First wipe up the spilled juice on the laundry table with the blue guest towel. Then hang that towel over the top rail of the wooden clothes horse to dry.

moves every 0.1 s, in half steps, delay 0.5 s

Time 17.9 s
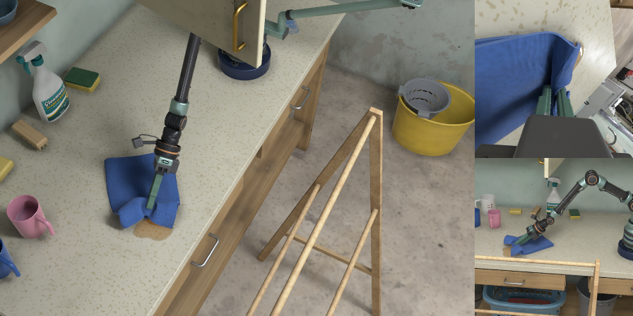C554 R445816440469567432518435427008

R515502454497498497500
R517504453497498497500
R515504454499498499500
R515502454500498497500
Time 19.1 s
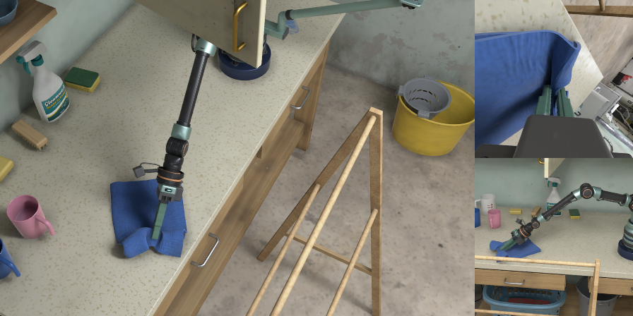C554 R452817415475567430518432429008

hold
hold
hold
hold
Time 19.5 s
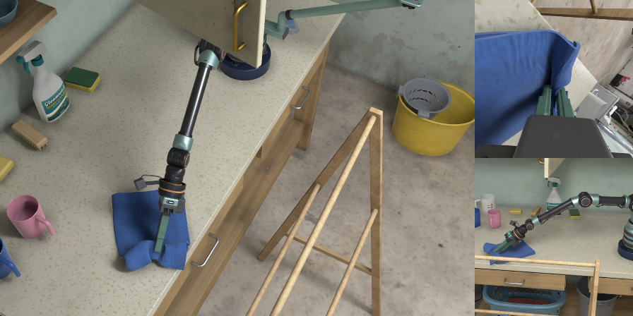C554 R454817407477567429518432429008

R501496501
R513478509497506494500
R528456517494510486500
R538428527489516479500
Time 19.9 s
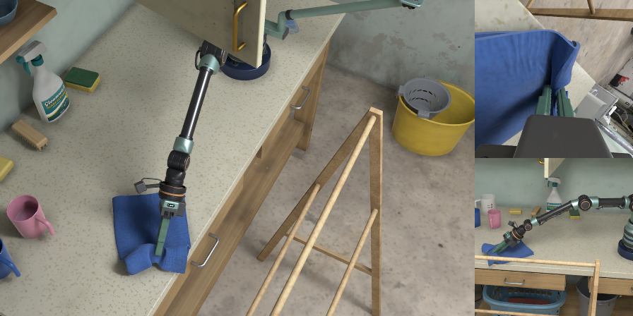C554 R454817406477567429518431429008

R545410534488520475500
R550406538488522469500
R554406539486526462500
R562414542486532454500
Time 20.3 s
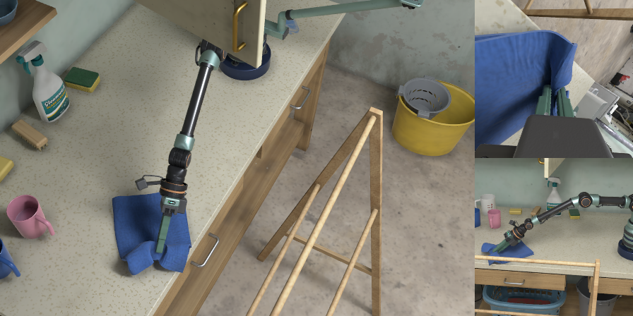C554 R457812408478566429512429430008

R568422541484536447500
R574434538484538441500
R575444537485540437500
R575456534489540435500
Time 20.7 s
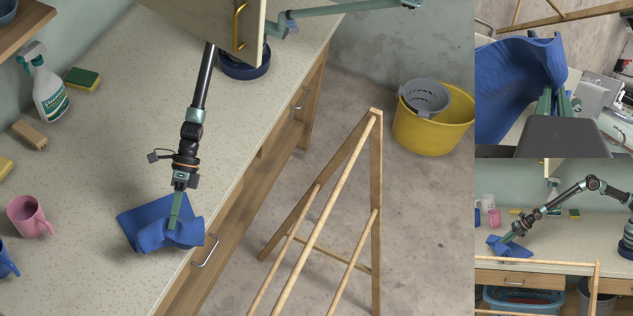C554 R467793416480564425485423438008

R576460533489538435500
R576462533490538434500
R576462533492538432500
R576464533493538434500
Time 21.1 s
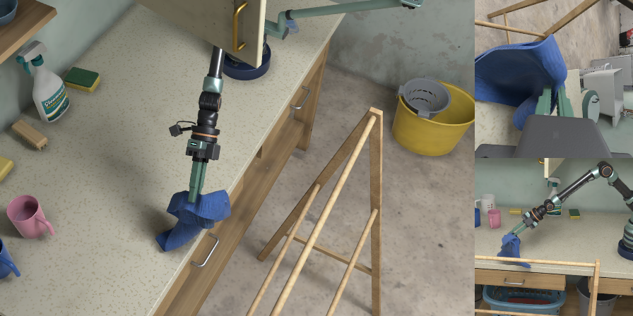C554 R482779425486561422440432457008

R575464534495536435500
R575462534497536432500
R578462534499536431500
R578464534500536432500
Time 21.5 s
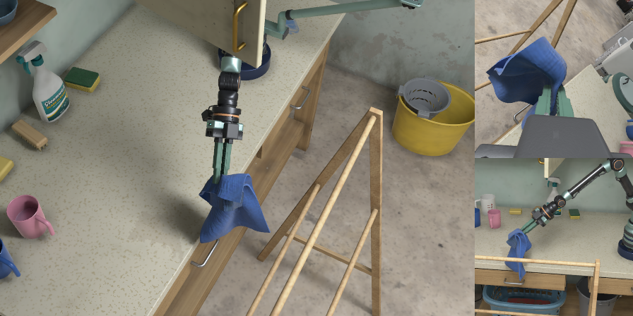C554 R497770432493561421407468484008

R578464534502534433500
R578464534503534432500
R575464534505532433500
R562472527506526446500
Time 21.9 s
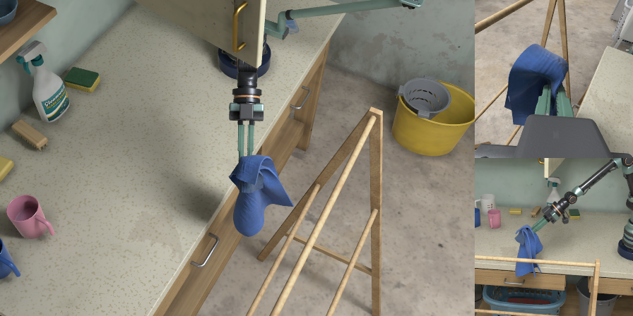C554 R513762439501560420402515511008

R547480519506518462500
R527490512502510477500
hold
hold
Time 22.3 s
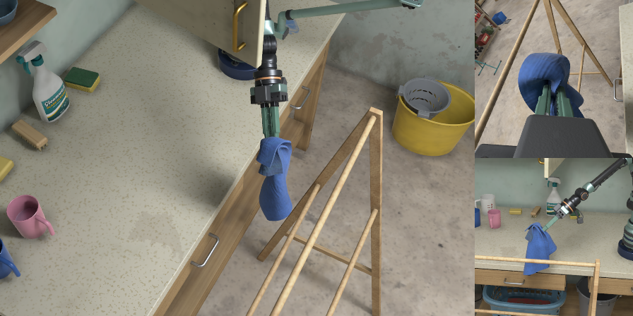C554 R528755446509558419426558534008

hold
hold
R501498499
hold
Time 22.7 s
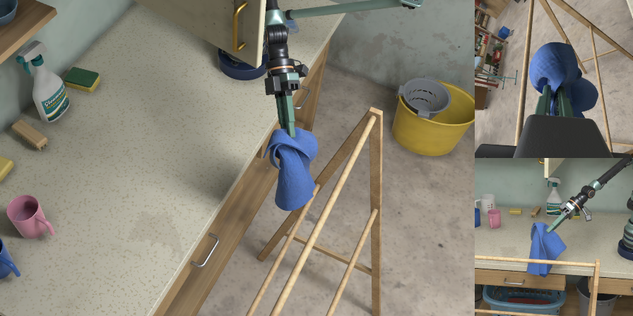C554 R534752449513558420441570541008

hold
hold
hold
hold
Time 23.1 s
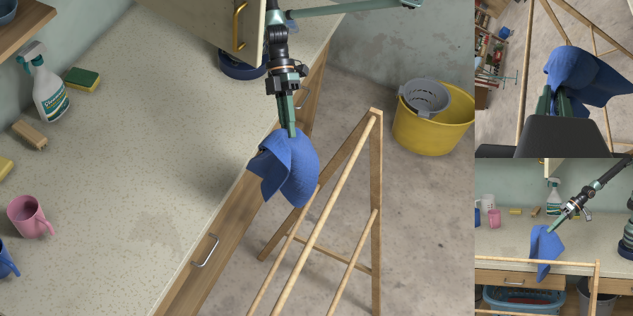C554 R535752449513558420441570541008

hold
hold
hold
hold
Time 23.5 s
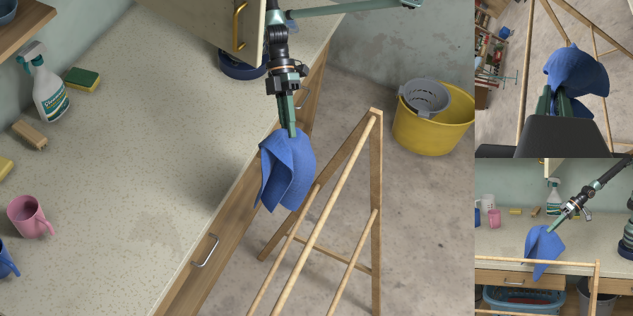C554 R535752449513558420441570541008

hold
hold
hold
hold
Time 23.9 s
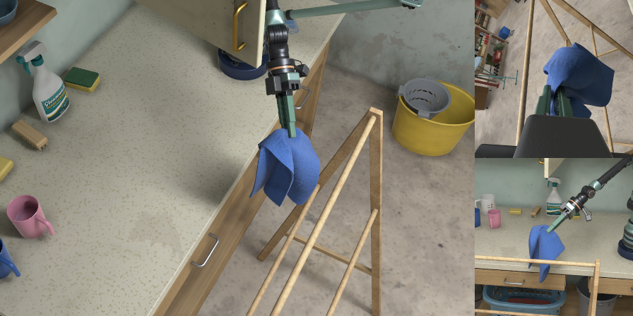C554 R535752449513558420441570541008

hold
hold
hold
hold
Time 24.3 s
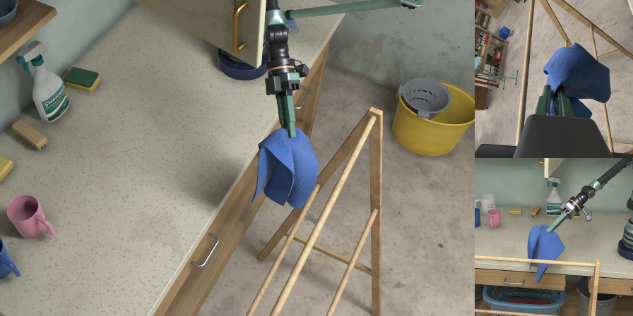C554 R535752449513558420441570541008

hold
hold
R510472501
R520440502499498499500
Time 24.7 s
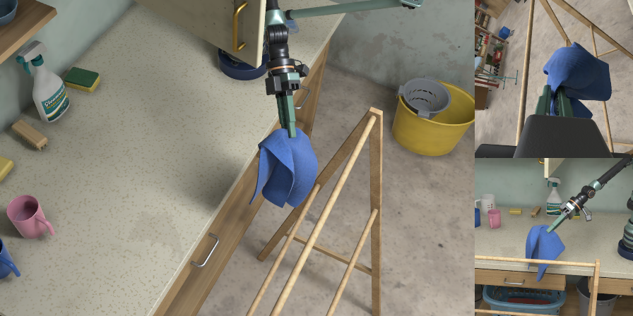C554 R535752449513558420441570541008

R528412502497496497500
R534398502497494497500
R537390501497494497500
R540386501497494497500
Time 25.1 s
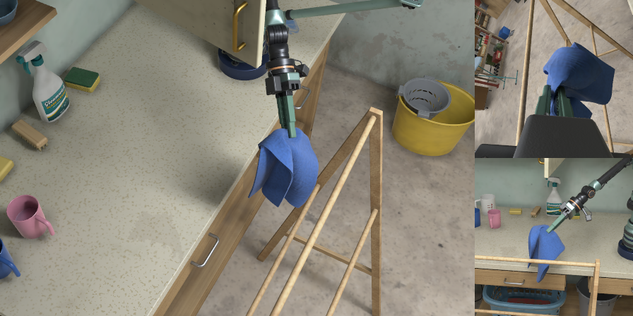C554 R535750449514558420441570541008

R541388500496494496500
R545390498497494494500
R558398491494494492500
R573410480491494486500
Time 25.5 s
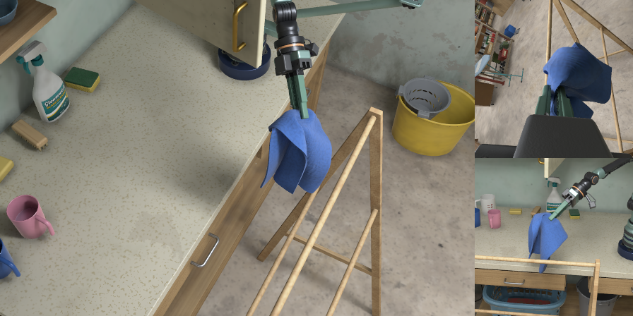C554 R542729449518557419441571537008

R588428467489494482500
R597446457488494478500
R606460451486494476500
R608472448486494474500
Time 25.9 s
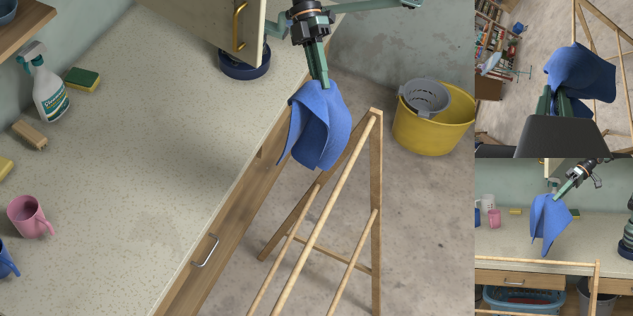C554 R552706449523554419442574533008

R608490448492494476500
R602514452497494483500
R575556463506494500500
R546594477515492514500
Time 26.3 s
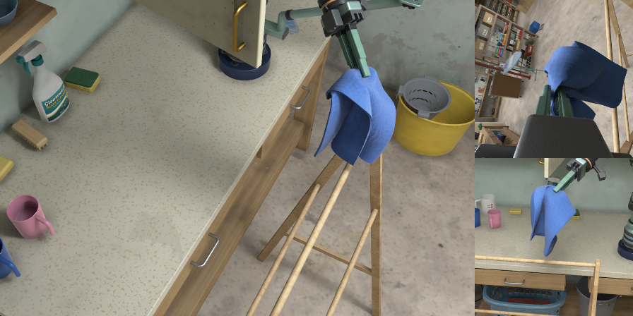C554 R571693440533544417452584525008

R518616492521492525500
R501624501524490530500
R486622509522490532500
R472616515522490529500
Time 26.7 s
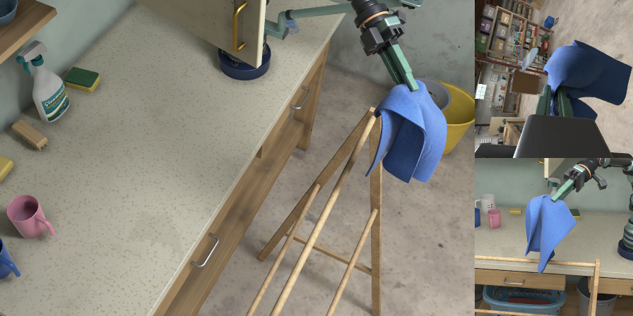C554 R591697429541540418459588523008

R456592524514494521500
R438568532506498514500
R433548534503502508500
R438538532500502506500
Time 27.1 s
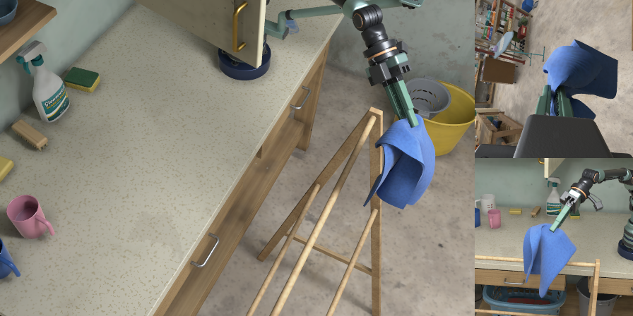C554 R592723429536561429441573533008

R442534528497504503500
R446534526496506499500
R450538522491508495500
R454540520485510489500
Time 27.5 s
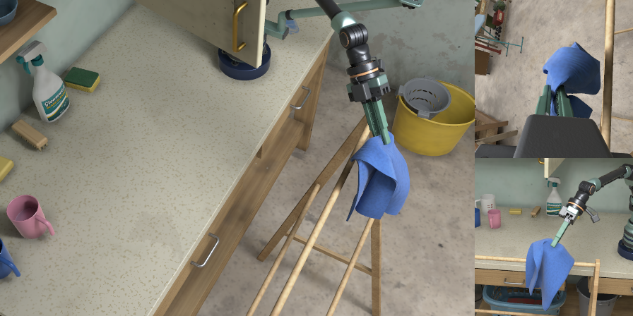C554 R581739435530569434432564536008

R460544517480512484500
R468544514478512482500
R478546509478512480500
R486546506479510475500
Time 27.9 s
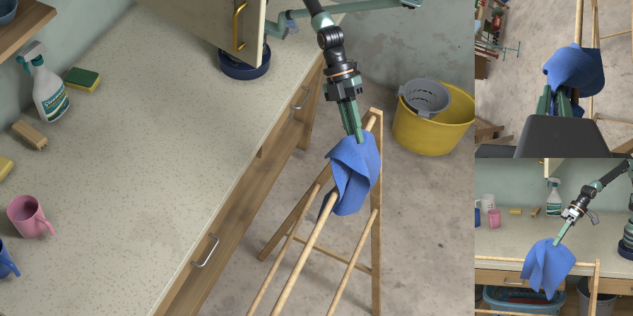C554 R568748442528564428435568535008

R494548503481510474500
R501546499481508474500
R506542497484506477500
R504532498488504481500
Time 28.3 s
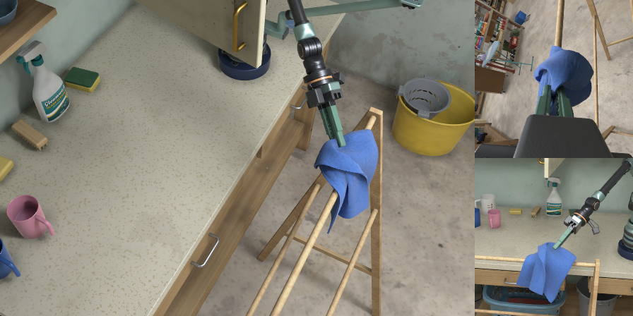C554 R563756444529549418447580529008

R503518500492502488500
hold
R501500499499500499500
hold
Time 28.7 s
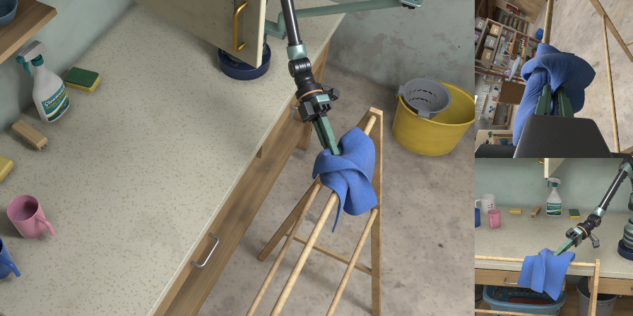C554 R563766444532532411464591520008

hold
hold
hold
hold
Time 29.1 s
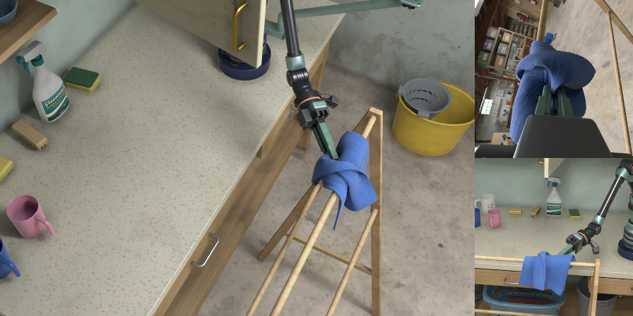C554 R563769444532527409469594517008

hold
hold
hold
hold
